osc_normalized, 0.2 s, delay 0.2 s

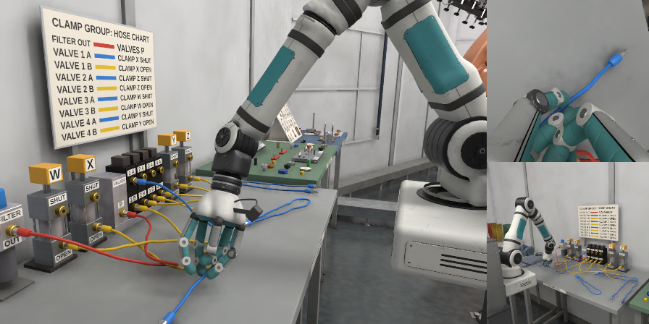R 482 261 46, 3 46 -89, 98 14 11, 15, tips 0 -11 147, -20 6 93, 16 22 146, -6 8 147, 12 3 124. Base. Camera 159 806 393, 40 -89 -22, -91 -41 1

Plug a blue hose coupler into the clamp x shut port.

[-0.003, -0.006, -0.030, 0.015, 0.005, 0.004, 1.00, 0.000, 0.000, 0.000, 0.000, 0.000, 0.000, 0.000, 0.000, 0.000, 0.000, 0.000, 0.000, 0.000, 0.000, 0.000, 0.000, 0.000, 0.000]
